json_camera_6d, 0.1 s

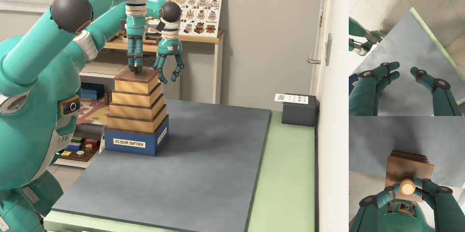R -110 -151 1486, -1 93 37, -3 37 -93, 24, tips 0 -21 145, 12 20 146, -12 20 146. L -17 -136 1801, -2 93 37, 87 -17 46, 21, tips 0 16 146, 12 -23 146, -12 -22 146. Base. Camera 688, 1 -93 -38
{"right": {"position": [-0.110, -0.151, 1.486], "rotation": [0.999, 0.024, -0.025, -0.033, 0.367, -0.929], "gripper": 0.024, "thumb": [0.000, -0.021, 0.145], "index": [0.012, 0.020, 0.146], "middle": [-0.012, 0.020, 0.146]}, "left": {"position": [-0.017, -0.136, 1.801], "rotation": [-0.495, -0.333, 0.803, 0.869, -0.172, 0.464], "gripper": 0.021, "thumb": [0.000, 0.016, 0.146], "index": [0.012, -0.023, 0.146], "middle": [-0.012, -0.022, 0.146]}, "base": [0.000, 0.000, 0.000]}

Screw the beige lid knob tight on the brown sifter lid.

{"right": {"position": [-0.111, -0.151, 1.486], "rotation": [1.000, 0.001, 0.031, 0.029, 0.368, -0.929], "gripper": 0.025, "thumb": [0.000, -0.022, 0.145], "index": [0.012, 0.021, 0.146], "middle": [-0.012, 0.021, 0.146]}, "left": {"position": [-0.017, -0.136, 1.801], "rotation": [-0.495, -0.333, 0.803, 0.869, -0.172, 0.464], "gripper": 0.021, "thumb": [0.000, 0.015, 0.145], "index": [0.012, -0.023, 0.146], "middle": [-0.012, -0.022, 0.146]}, "base": [0.000, 0.000, 0.000]}
